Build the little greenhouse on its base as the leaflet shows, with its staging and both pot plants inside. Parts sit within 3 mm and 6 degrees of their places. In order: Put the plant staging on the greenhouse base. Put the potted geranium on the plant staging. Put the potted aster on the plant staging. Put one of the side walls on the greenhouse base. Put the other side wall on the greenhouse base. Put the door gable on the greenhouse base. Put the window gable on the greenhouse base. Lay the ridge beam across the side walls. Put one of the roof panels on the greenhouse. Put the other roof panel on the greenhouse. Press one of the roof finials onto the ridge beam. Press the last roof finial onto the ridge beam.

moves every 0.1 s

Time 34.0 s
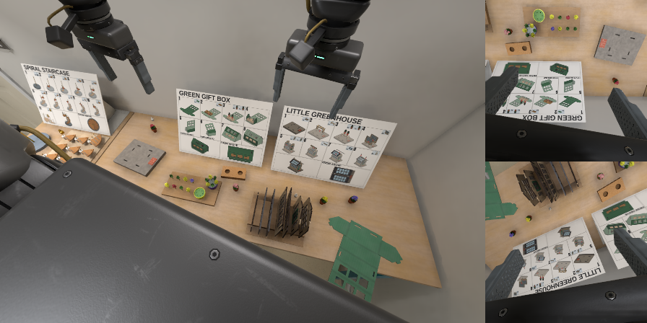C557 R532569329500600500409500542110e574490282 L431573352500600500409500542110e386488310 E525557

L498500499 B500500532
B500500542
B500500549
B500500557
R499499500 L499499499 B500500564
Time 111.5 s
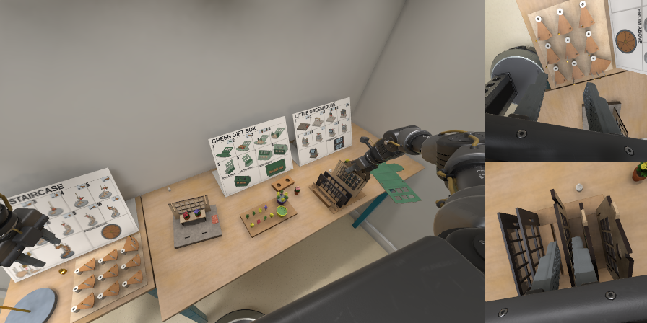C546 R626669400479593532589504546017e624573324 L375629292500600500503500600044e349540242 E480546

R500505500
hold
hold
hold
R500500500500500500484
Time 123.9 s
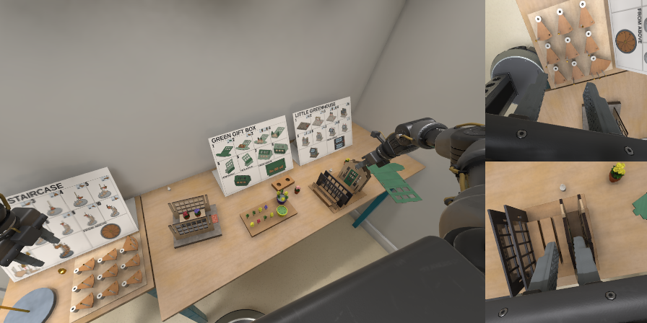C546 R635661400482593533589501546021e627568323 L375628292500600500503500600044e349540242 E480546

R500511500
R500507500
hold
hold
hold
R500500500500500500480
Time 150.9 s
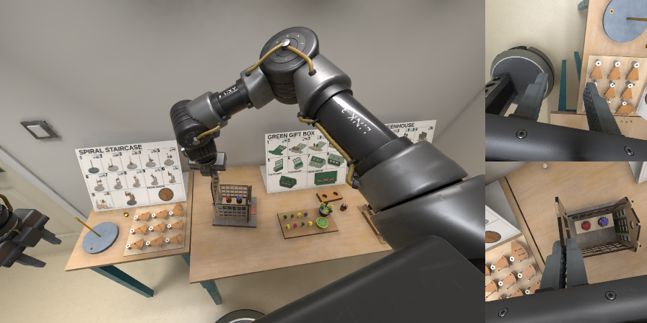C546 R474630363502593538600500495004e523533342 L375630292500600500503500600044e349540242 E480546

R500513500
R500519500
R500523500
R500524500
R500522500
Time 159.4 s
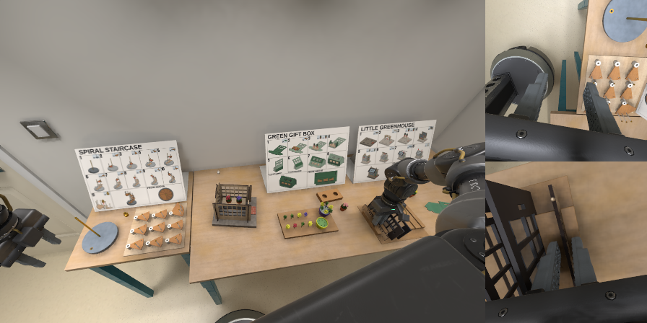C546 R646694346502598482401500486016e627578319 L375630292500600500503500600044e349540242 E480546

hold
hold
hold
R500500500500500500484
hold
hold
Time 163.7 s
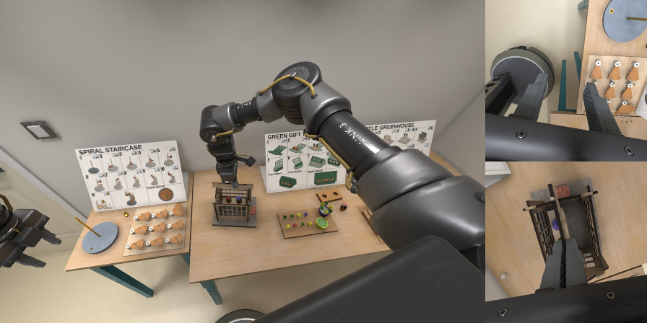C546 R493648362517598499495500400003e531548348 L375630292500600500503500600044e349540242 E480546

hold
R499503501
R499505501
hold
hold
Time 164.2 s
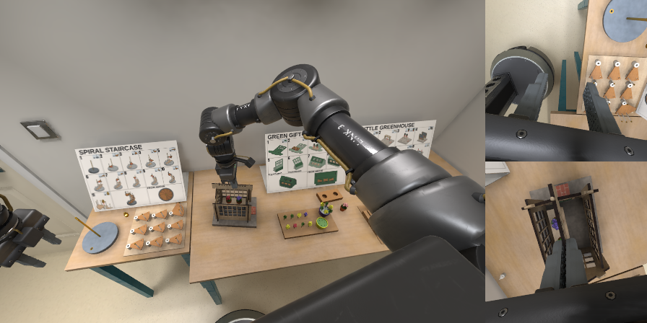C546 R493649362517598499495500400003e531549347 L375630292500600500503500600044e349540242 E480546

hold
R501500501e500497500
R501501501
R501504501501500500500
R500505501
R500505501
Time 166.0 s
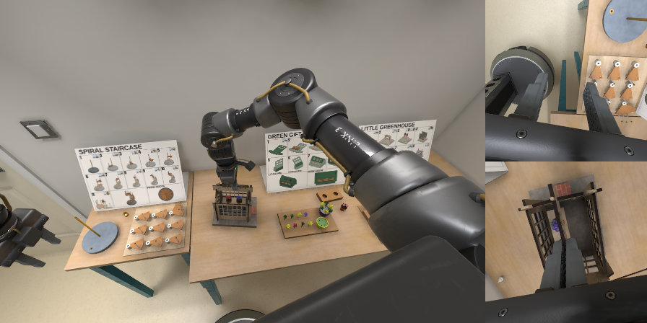C546 R493653362517598500495501400003e530551347 L375629292500600500503500600044e349540242 E480546

R501501500
R501503500
R500505499
R500504499
R500503499
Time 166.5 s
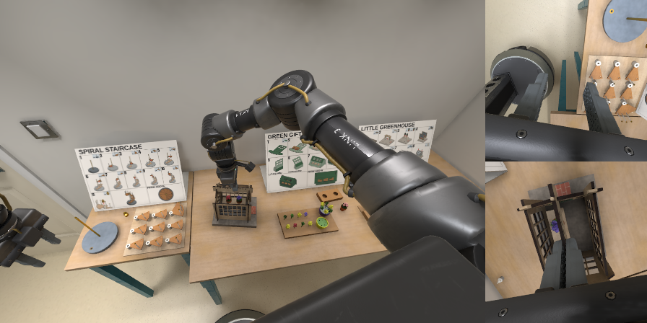C546 R493654362517598500495501400003e530552347 L375629292500600500503500600044e349540242 E480546

hold
hold
R501501499499500500514
R501500499
hold
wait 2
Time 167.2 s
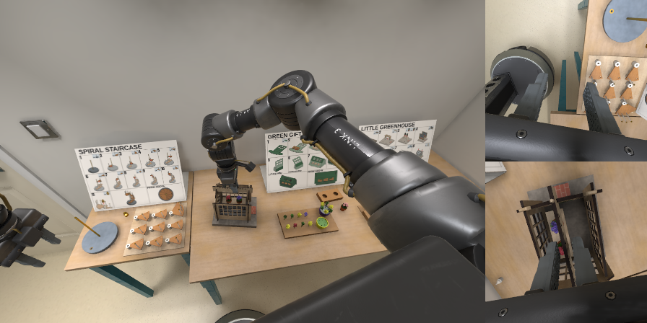C546 R493654362517598499495500400017e530552347 L375629292500600500503500600044e349540242 E480546

hold
hold
R504483499500500501500
R511469497501500502500
R532467492501500505500e549469510
R553479485500500507500
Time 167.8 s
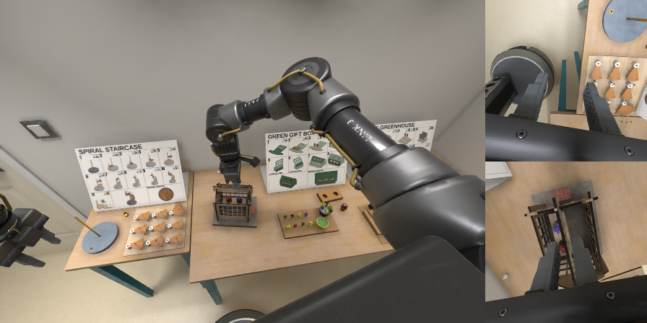C546 R498646361515599500495501400017e539545349 L375630292501600500503500600044e350540242 E480546

R566493481500500509500
R565506480500500510500
R551518477499500508500
R533522476499500506500
R514516483
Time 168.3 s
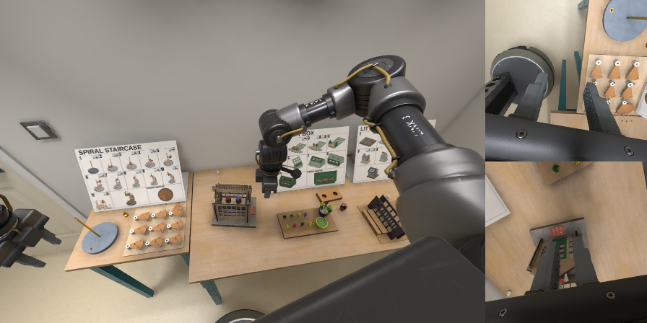C546 R523650351501600500495500400017e573547351 L375629292500600500503500600044e348540242 E480546

R504507492
hold
hold
hold
hold
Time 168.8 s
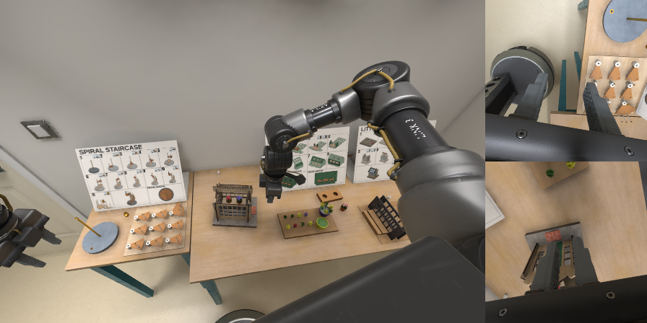C546 R526651349500600500495500400017e576548351 L375630292500600500503500600044e349540242 E480546

hold
B500500495
B500500485
B500500474
R503500501 L502499501 B500500464
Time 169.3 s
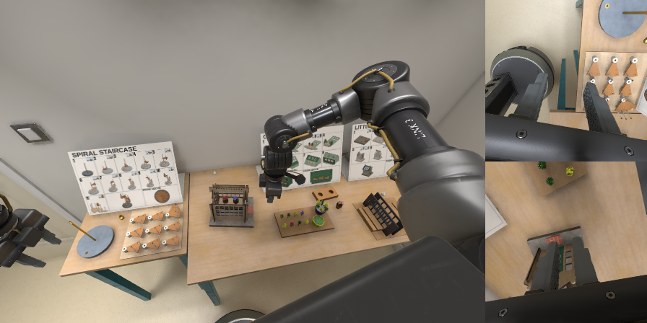C546 R526651349500600500495500400017e577548351 L375630292501600500503500600044e350540242 E480546

L503499502 B500500454
B500500444
B500500437
R501500499 B500500430
B500500425
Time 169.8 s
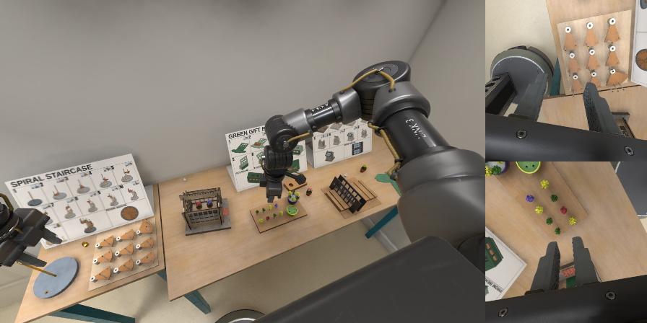C546 R526651349500600500495500400017e577548351 L375630293500600500503500600044e349540242 E480546

B500500422
L501499501 B500500419
R501500500 B500500419
L501500500 B501500419
B501500421
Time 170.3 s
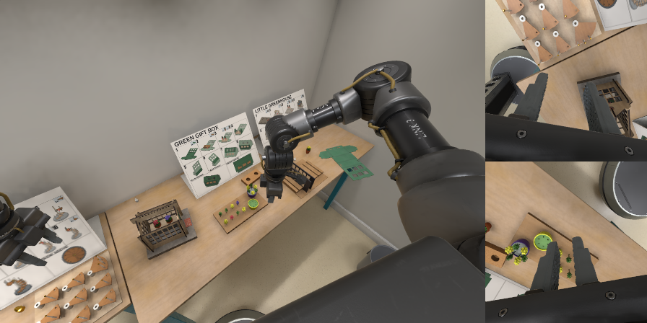C546 R526651349500600500495500400017e577548350 L375630293500600500503500600044e349540242 E480546

R500500500500501500500 B500500423
R500500500 B500500429
B500500436
B500500443
R499499499 L499500499 B500500451
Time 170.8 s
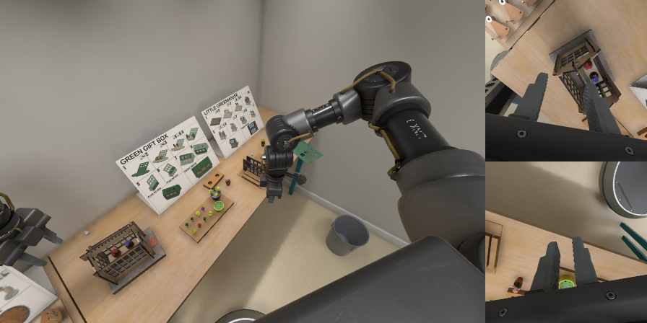C546 R526651349500600500494500400017e576548350 L375630293500600500503500600044e349540242 E480546

L498500498 B501500460
B501500470
R498500500 B500500481
R498500500500499500500 L499500499 B500500491
Re497497500 L499500498 B508500498
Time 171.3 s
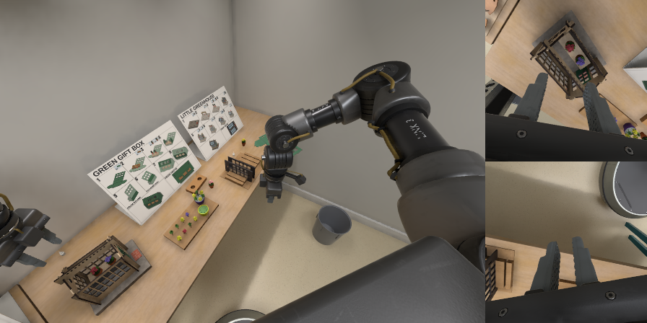C546 R526651349500600500495500400017e576548350 L375630292500600500503500600044e349540242 E480546

B523500501
B538500500
B546500498
R498504507 B546500498
B538500498
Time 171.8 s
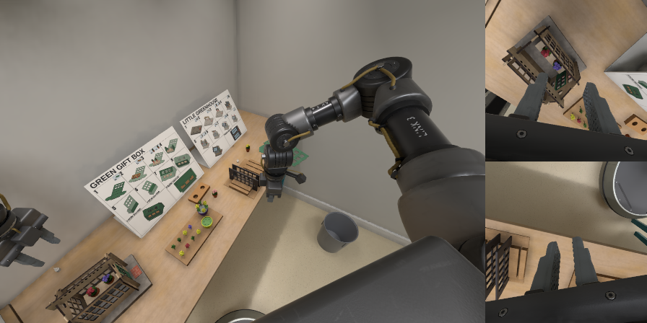C546 R526651348500600500495500400017e577546349 L375629292500600500503500600044e350540240 E480546

B523500499
B508500503
B500500516
B498500534
R500497495 L500498493 B499500550
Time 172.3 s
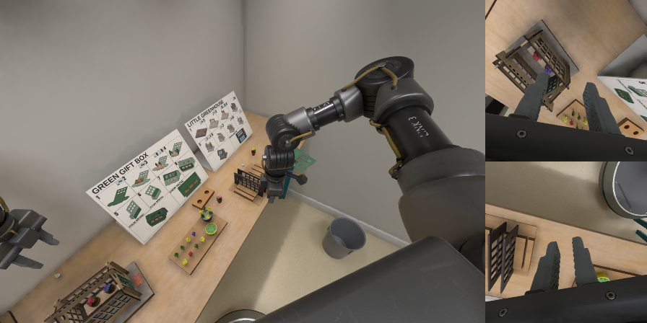C546 R526650348500600500495500400017e576546350 L375628291500600500503500600044e348540240 E480546

R496500502 L496502501 B499500561
L495505507 B500500568
R496504506 B501500570
B501500567
B500500562
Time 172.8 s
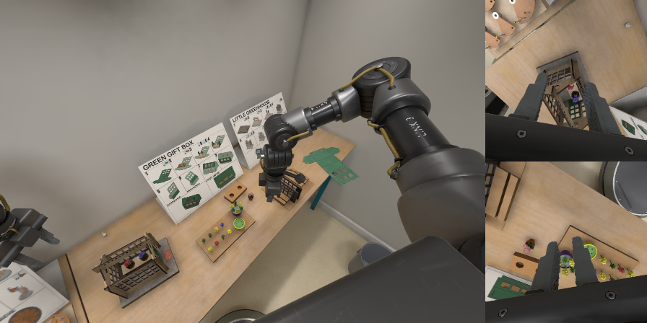C546 R525651348500600499495499400017e576546349 L375629291501600499503501600044e349540240 E480546

B499500551
R502499499 B499500536
B500500519
R503502503 L502501505
hold
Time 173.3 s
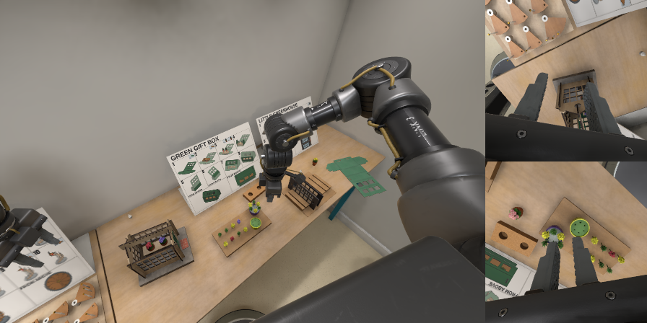C546 R525650349500600500495500400017e576546350 L375629292501600500503500600044e349540241 E480546

L502499500
R501499498
hold
hold
hold
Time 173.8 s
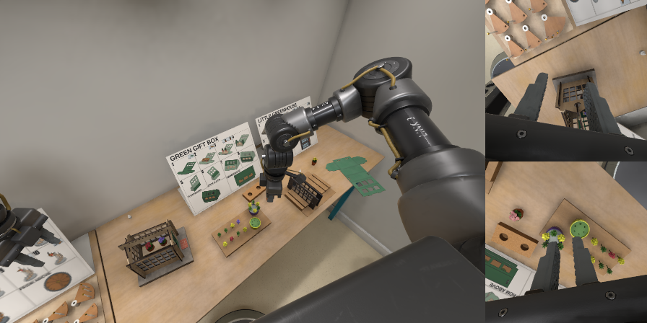C546 R526650349500600500495500400017e576546351 L375629292500600500503500600044e349540242 E480546

hold
hold
hold
R502501500501501500500
R513509503504504503500
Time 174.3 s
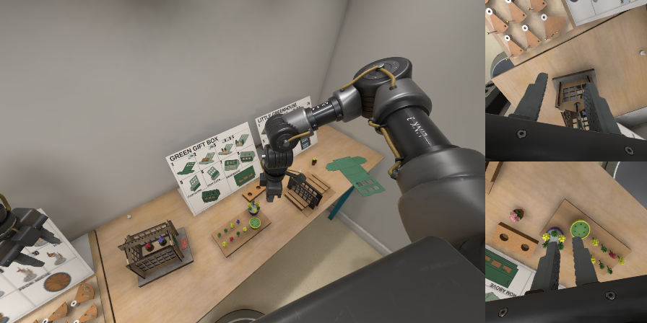C546 R526650349500600500495500400017e576547351 L375629292500600500503500600044e349540242 E480546

R527519505508507507500
R540530508512512512500e572537479
R547536510516516517500
R550536508518518519500
R547530505518518521500
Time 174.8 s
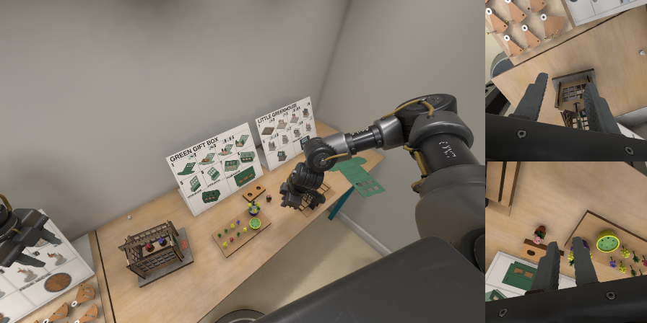C546 R543665352482596522473516405017e607563338 L375629292500600500503500600044e349540241 E480546

R543523503517517521500
R542519502516517522500
R544518501515516524500
R547517501515515525500
R551515503515514526500
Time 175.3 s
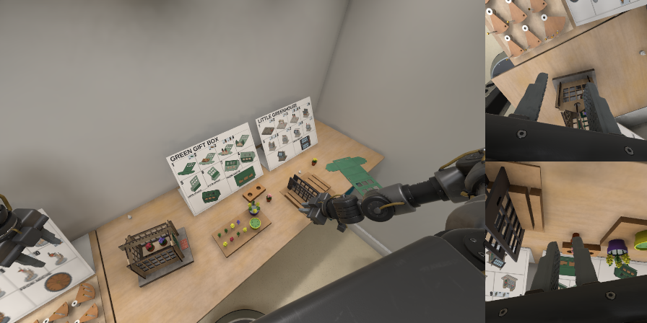C546 R564675353460576551441521422017e634575313 L375629292500600500503500600044e349540242 E480546

R553512504515513527500
R555509508514511528500
R555507511513509528500
R546506515510506524500
R534507517507504518500
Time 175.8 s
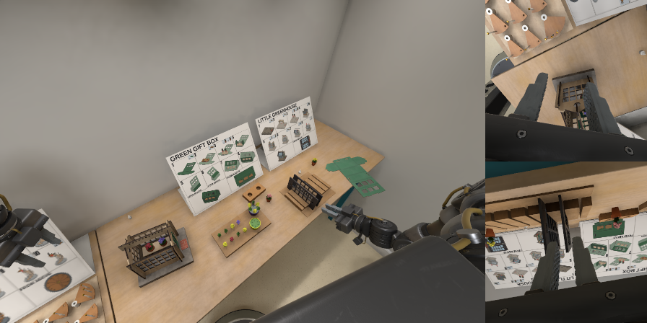C546 R590680358445543572422505438017e634590303 L375629292500600500503500600044e349540242 E480546

R514506519505503511500
R498506517
R492504512
hold
R499500501500500500500
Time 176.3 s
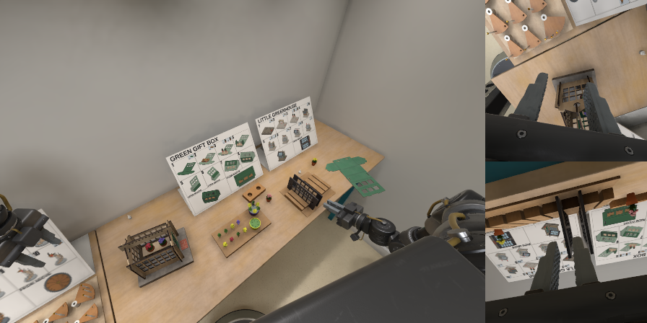C546 R593683364443534575420500440017e630599302 L375629292500600500503500600044e349540242 E480546

hold
R500500500
hold
hold
R498500500
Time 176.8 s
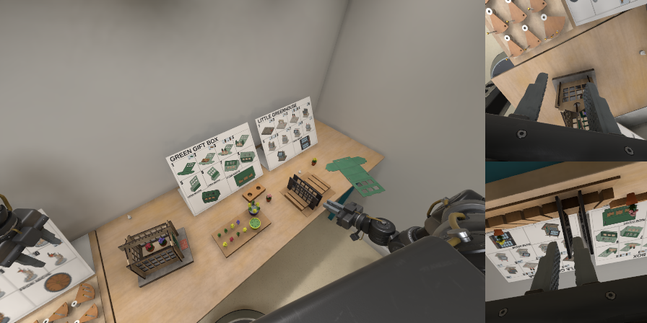C546 R592683364443534575420500440017e630599302 L375629292500600500503500600044e349540242 E480546

hold
hold
hold
R497502505
R494505509
R490506513
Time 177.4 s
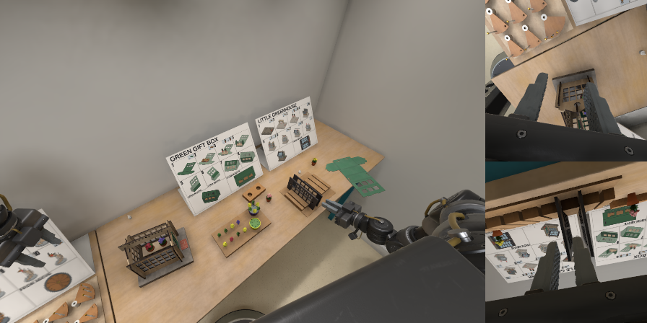C546 R591684366443534575420500440017e629600303 L375629292500600500503500600044e349540242 E480546

R490506513e491507509
R491505512
R494504508
hold
R500500501
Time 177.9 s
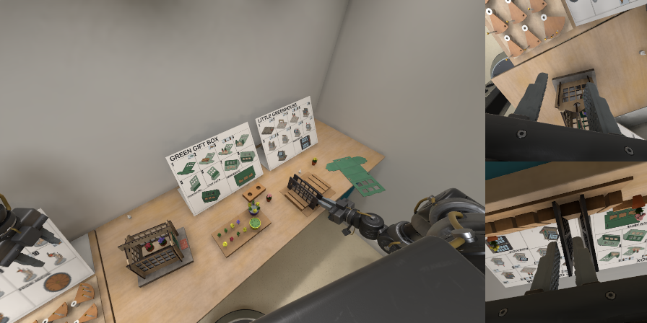C546 R587685371443534575420500439017e625602305 L375629292500600500503500600044e349540241 E480546

hold
hold
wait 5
R501500499
R502500499
R502500499
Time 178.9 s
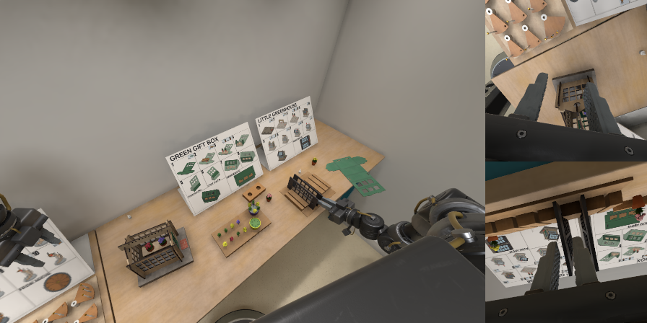C546 R588685370443534575420500440017e626602305 L375629292500600500503500600044e349540242 E480546

hold
hold
hold
R500500500500500500483
hold
hold
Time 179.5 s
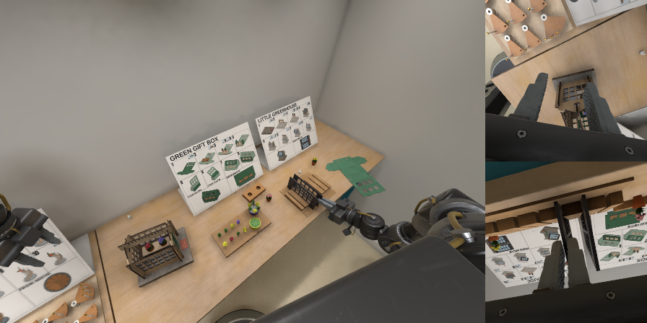C546 R588685370443534575420500440004e626602305 L375629292500600500503500600044e349540242 E480546

hold
hold
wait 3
R500485499
R500468499
R498448499
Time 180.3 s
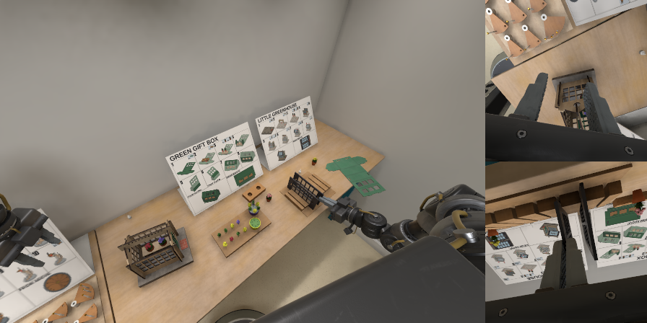C546 R588680370444535575420500440003e629596306 L375629292500600500503500600044e349540241 E480546

R492438499
R480434498501497499500
R465439496502494498500
R447458492504490496500
R435478490506486495500e495495510
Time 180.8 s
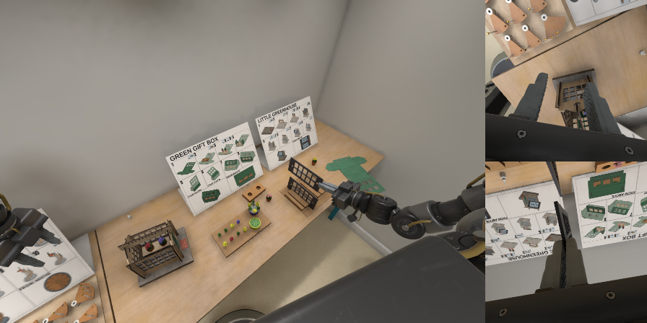C546 R576653369440535572424504435003e640573304 L375629292500600500503500600044e349540242 E480546

R428494488507483494500
R427501489508482493500
R425503488509481493500
R424500489510479493500e473517529
R425497489511478493500
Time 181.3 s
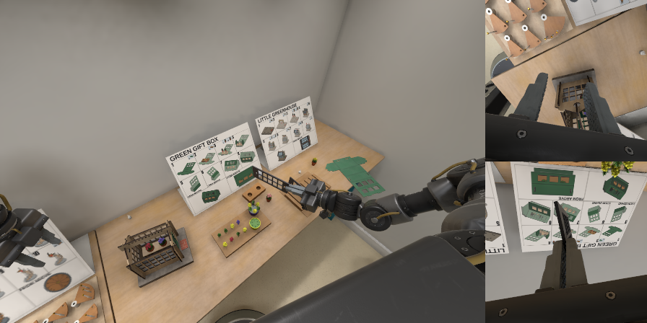C546 R540652363424533556448522417003e631581314 L375629292500600500503500600044e349540242 E480546

R427495490512478494500
R427496490513478495500e463511531
R426497489514478495500
R427498487514478496500
R428498483515478497500e452511529
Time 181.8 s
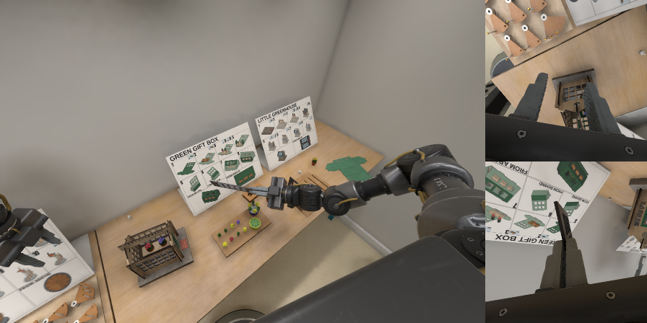C546 R504651358411531533483545412003e612587329 L375629292500600500503500600044e349540242 E480546

R428497480515479499500
R429497479515480500500e445509525
R430497477515480501500
R430497476515480502500
R432499476514482502500e439509513
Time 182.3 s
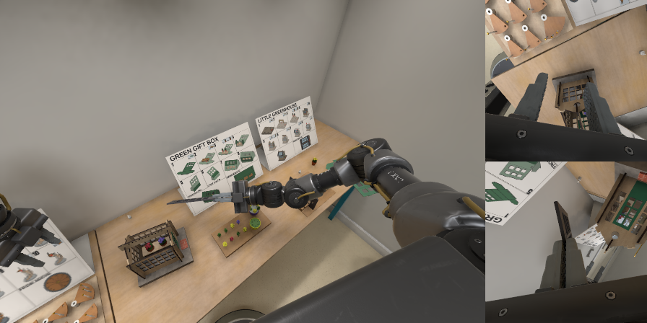C546 R470650347403525507512566426003e585592340 L375629292500600500503500600044e349540242 E480546

R432501476513484503500
R433503476512485503500
R435504477511487504500e436512499
R447507479509490503500
R462509480506493502500
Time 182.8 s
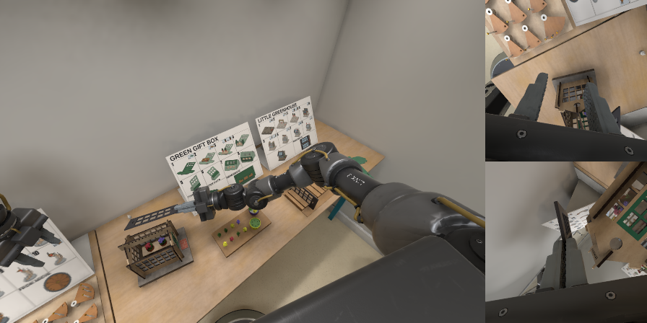C546 R438651336403520487524580445003e555597341 L375629292500600500503500600044e349540242 E480546

R482512483503496501500
R498513486
R504510493
R503504498
hold
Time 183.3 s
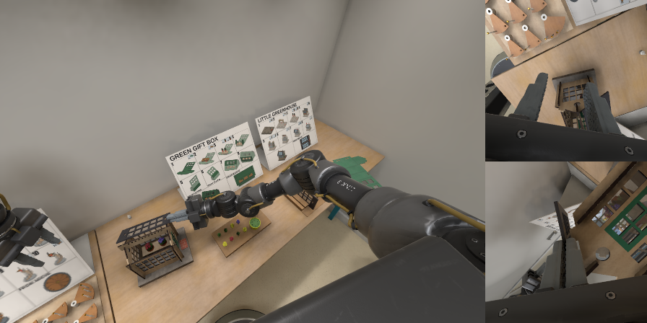C546 R434656330403519484525582448003e550602339 L375628292500600500503500600044e349540242 E480546

hold
R500503499
R501505499501500500500
hold
hold
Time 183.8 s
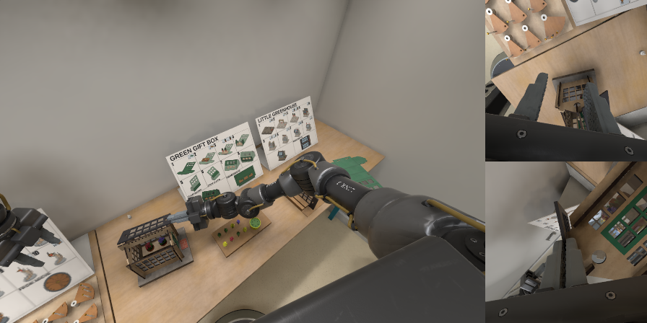C546 R434657330403520484525582449003e550602338 L375629292500600500503500600044e349540242 E480546

hold
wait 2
R501500501
R502502499
R502504498
hold
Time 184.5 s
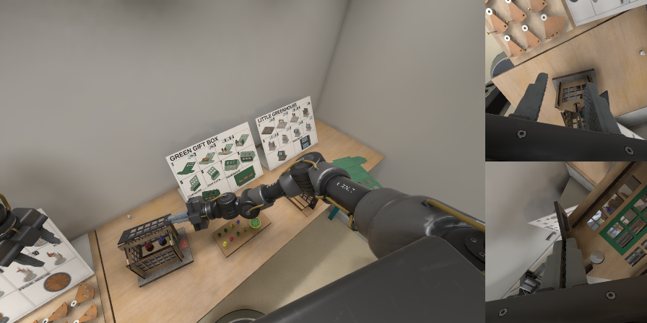C546 R435658330403519485525582449003e550603338 L375629292500600500503500600044e349540242 E480546

hold
R500501499
hold
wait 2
R500502498
R501504497
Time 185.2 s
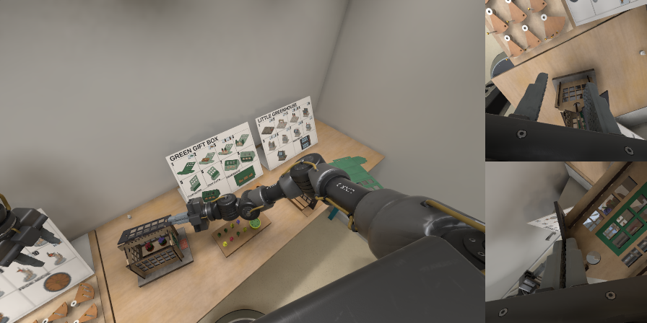C546 R435659329403519485524582449004e550603337 L375629292500600500503500600044e349540242 E480546

hold
hold
R501502498
R501503497500500500500
hold
hold
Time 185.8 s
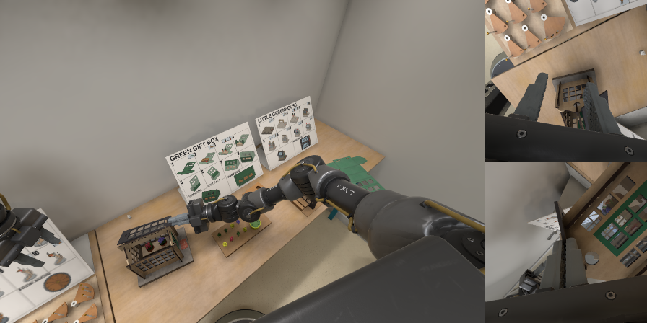C546 R435659329403518485523582448004e550605336 L375629292500600500503500600044e349540242 E480546

R501504498
R501504498500500500500
hold
R501504497
hold
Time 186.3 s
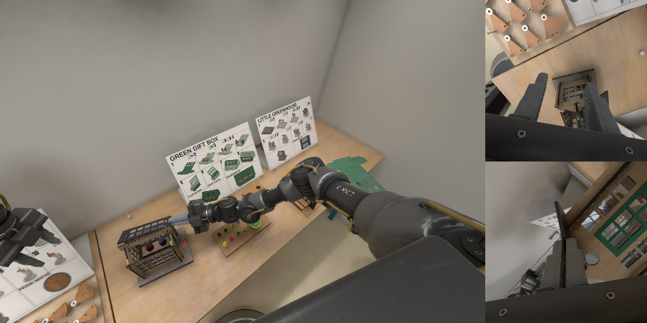C546 R435659329402517486521582447004e551606336 L375629292500600500503500600044e349540242 E480546

hold
R501504498501498498500
R501503498501498497500
R501502499501498496500
R501502499501498496500
hold
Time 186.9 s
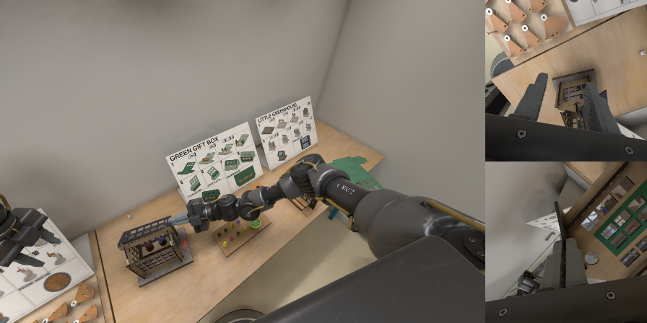C546 R435659329403520484525582449004e550604337 L375629292500600500503500600044e349540242 E480546

R501501499
hold
hold
R501502499500499499514
hold
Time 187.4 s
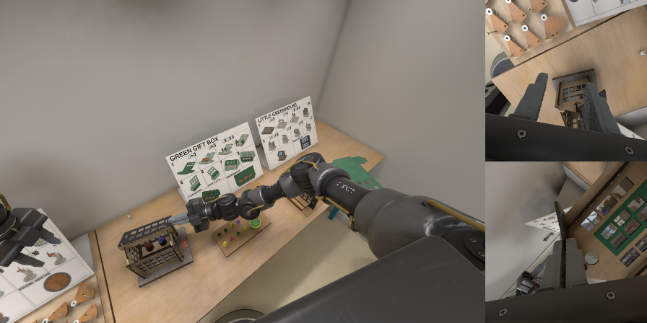C546 R435659329404521484526582449003e550603338 L375629292500600500503500600044e349540242 E480546

hold
R500501499
hold
hold
hold
R516500507
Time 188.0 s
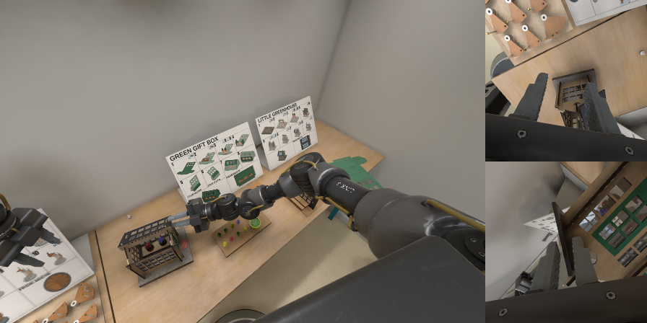C546 R435659329404521483527582449018e550603338 L375629292500600500503500600044e349540242 E480546

R534500514501501500500e526492507
R553502517506502500500
R562504513513504500500
R569507509519505500500e562495497
R571507506523506499500
